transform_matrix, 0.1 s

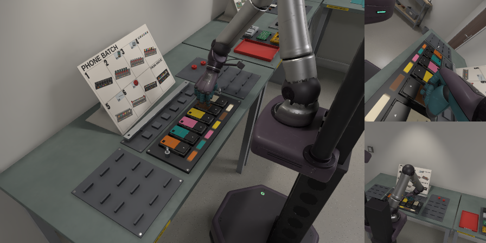R 385 -5 29, 0 1 -100, 0 100 1, 0, tips 21 44 80, 18 46 124, 6 44 75, -10 40 66, -22 39 60. Camera 5 819 737, 39 -64 -67, -85 -52 0
matrix: -1.000 -0.001 0.004 0.385 -0.001 1.000 0.006 -0.005 -0.004 0.006 -1.000 0.029; gripper: 0.000; thumb: 0.021 0.044 0.080; index: 0.018 0.046 0.124; middle: 0.006 0.044 0.075; ring: -0.010 0.040 0.066; little: -0.022 0.039 0.060

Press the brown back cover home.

matrix: -1.000 -0.001 0.004 0.385 -0.001 1.000 0.002 -0.007 -0.004 0.002 -1.000 0.028; index: 0.017 0.048 0.125; ring: -0.010 0.040 0.067
